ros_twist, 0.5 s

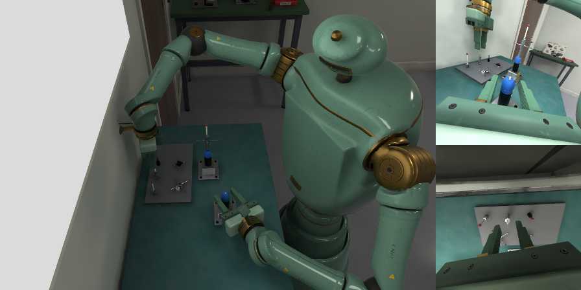R 563 -227 99, 0 1 -100, -21 -98 -1, 32. L 405 -6 91, 9 -99 -11, -100 -9 0, 44. Base. Camera 665 535 895, -29 -65 -70, -91 41 -1

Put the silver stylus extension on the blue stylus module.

right_twist: {linear: {x: 0.001, y: 0.000, z: -0.014}, angular: {x: 0.00, y: 0.00, z: 0.00}}
right_gripper: {position: 0.032}
left_twist: {linear: {x: 0.000, y: 0.000, z: 0.000}, angular: {x: 0.00, y: 0.00, z: 0.00}}
left_gripper: {position: 0.044}
cmd_vel: {linear: {x: 0.000, y: 0.000}, angular: {z: 0.000}}
